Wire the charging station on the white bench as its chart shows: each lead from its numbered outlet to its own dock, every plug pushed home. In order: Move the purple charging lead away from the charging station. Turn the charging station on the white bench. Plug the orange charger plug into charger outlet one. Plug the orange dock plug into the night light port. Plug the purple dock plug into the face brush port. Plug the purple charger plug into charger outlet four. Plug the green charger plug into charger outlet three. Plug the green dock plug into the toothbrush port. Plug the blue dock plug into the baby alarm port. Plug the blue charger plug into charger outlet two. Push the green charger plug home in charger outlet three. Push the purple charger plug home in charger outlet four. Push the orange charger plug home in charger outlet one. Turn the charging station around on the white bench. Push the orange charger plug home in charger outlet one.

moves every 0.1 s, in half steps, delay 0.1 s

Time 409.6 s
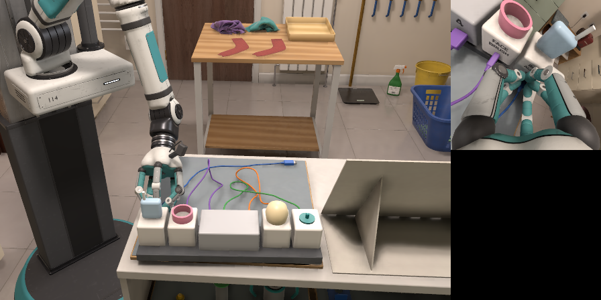C531 R460661445498557418405525520011t500486642i510496641m506509641r494514643l487491642e428531516

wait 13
R498500496t500503498i496502497m497496497r503490494l508507495
Rt500506497i492504494m495492494r506486491l512509492
R496500495t500506497i491504494m494492494r506485491l513509492
R496500495l512509492
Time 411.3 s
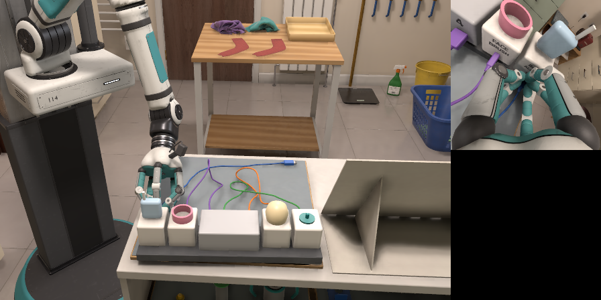C531 R460661445498557418405526520009t500487641i509496640m505508640r495514643l487491642e428531516

R496500495t500505497
R496500495
R496500495
hold
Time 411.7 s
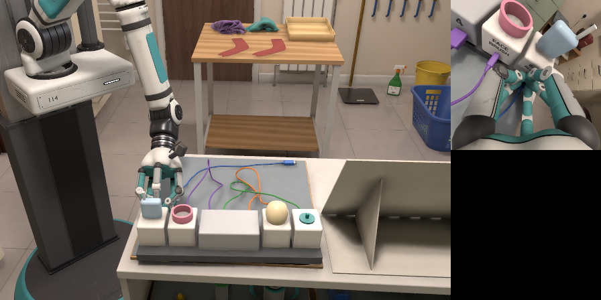C531 R460662445498557418405526520008t500487641i508496640m505507639r495514642l488491642e428531516

hold
R496500495
hold
hold
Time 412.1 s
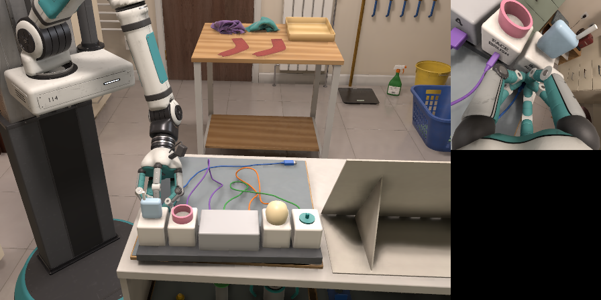C531 R460662444498557418405526520008t500487641i508496640m505507639r495514643l488491642e428532516

hold
hold
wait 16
R496498495t500508495i489505492m493490492r508481487l516511489
R497498493t500509494i488506490m492489490r509480486l517511487
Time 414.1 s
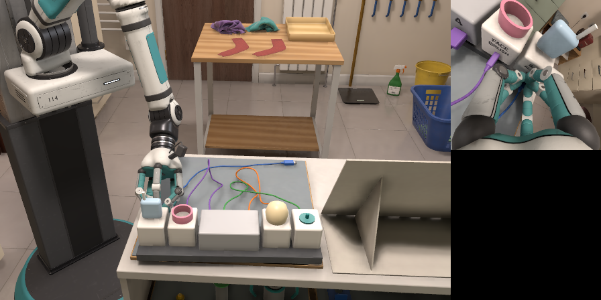C531 R460662444498557418405526520008t500487641i508496640m505507639r495514643l488491642e428532516

Ri487506490
R495500492t500509494
Ri488506491
R495500492
